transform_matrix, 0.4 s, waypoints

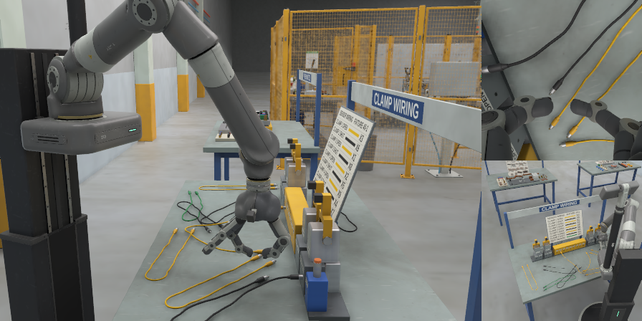R 573 34 923, 0 0 -100, -99 -12 0, 23, tips 0 -24 158, 30 125 157, 0 22 161, -30 125 157. Base. Camera 933 -948 1409, -37 90 -22, 92 38 0
matrix: 0.118 -0.993 -0.001 0.573 -0.993 -0.118 0.000 0.034 0.000 0.001 -1.000 0.923; gripper: 0.023; thumb: 0.000 -0.024 0.158; index: 0.030 0.125 0.157; middle: 0.000 0.022 0.161; ring: -0.030 0.125 0.157
base: 0.000 0.000 0.000

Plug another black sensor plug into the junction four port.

matrix: 0.095 -0.996 -0.006 0.574 -0.996 -0.095 -0.001 0.022 0.001 0.006 -1.000 0.853
